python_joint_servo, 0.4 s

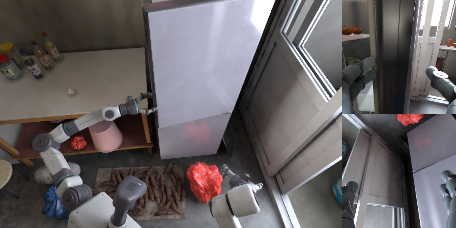R joints 149 58 -60 110 97 -105 -47, 645 -287 323, 62 15 -77, -22 98 1, 126, tips 0 -75 146, 12 74 147, -12 74 147. L joints 156 83 -114 110 -43 11 -129, 757 288 238, 84 -55 0, -55 -84 0, 80, tips 0 52 146, 12 -45 147, -12 -45 147. Torso joints 7. Camera 241 -262 1167, 45 37 -81, 63 -78 0
right.servo_j([2.598, 1.018, -1.052, 1.925, 1.700, -1.825, -0.818])
right.gripper.move(0.126)
right.move_thumb(0.000, -0.075, 0.146)
right.move_index(0.012, 0.074, 0.147)
right.move_middle(-0.012, 0.074, 0.147)
left.servo_j([2.723, 1.448, -1.997, 1.912, -0.753, 0.190, -2.250])
left.gripper.move(0.080)
left.move_thumb(0.000, 0.052, 0.146)
left.move_index(0.012, -0.045, 0.147)
left.move_middle(-0.012, -0.045, 0.147)
torso.move(0.007)

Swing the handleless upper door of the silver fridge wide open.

right.servo_j([2.600, 1.018, -1.051, 1.925, 1.701, -1.826, -0.818])
left.servo_j([2.700, 1.449, -1.975, 1.910, -0.710, 0.204, -2.294])
left.gripper.move(0.086)
left.move_index(0.012, -0.052, 0.147)
left.move_middle(-0.012, -0.052, 0.147)
